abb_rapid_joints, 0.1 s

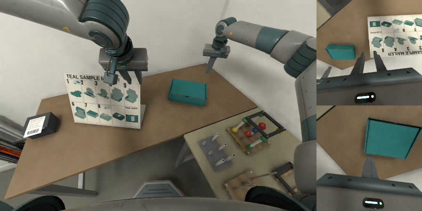R joints 97 37 -98 66 -89 83 45, 779 -352 192, 13 -4 -99, 28 96 0, 0. L joints 125 28 -103 132 -92 78 101, 515 78 332, 47 -2 -88, 4 100 0, 33. Torso joints 756. Base. Head -2 50. Camera 133 -3 627, 64 -2 -77, -4 -100 0
T_ROB_R: MoveAbsJ [96.5,37.3,-98.0,66.2,-89.3,82.6,45.1], vmax, fine, tool0;
T_ROB_R: g_MoveTo 0.0;
T_ROB_L: MoveAbsJ [125.0,28.2,-102.7,131.9,-92.1,77.7,101.4], vmax, fine, tool0;
T_ROB_L: g_MoveTo 33.2;
Set_torso [756.3];
Set_base [0.0,0.0,0.0];
Set_head [-2.0,50.0];

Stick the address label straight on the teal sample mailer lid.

T_ROB_R: MoveAbsJ [96.6,39.4,-98.3,66.1,-90.1,82.5,45.4], vmax, fine, tool0;
T_ROB_R: g_MoveTo 2.4;
Set_base [-8.5,-1.7,1.5];
